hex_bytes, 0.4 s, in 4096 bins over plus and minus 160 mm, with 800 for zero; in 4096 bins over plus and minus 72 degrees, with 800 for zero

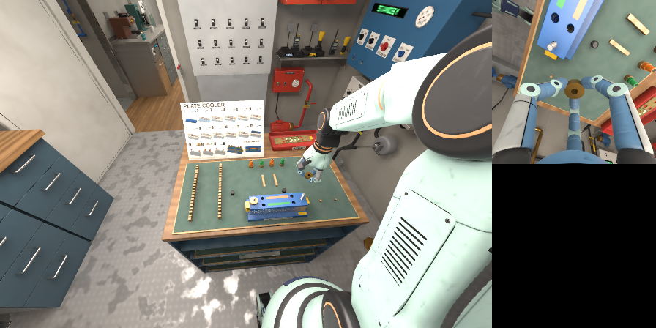R 252 520 397, 1 100 0, -9 0 100, 25, tips 0 -20 146, 19 10 146, -17 11 146. Base. Head -5 49. Camera 680, 0 75 66, 100 0 0

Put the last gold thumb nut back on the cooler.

95F553897800800800EDE8008008008008008007EE7E8804800800800800800
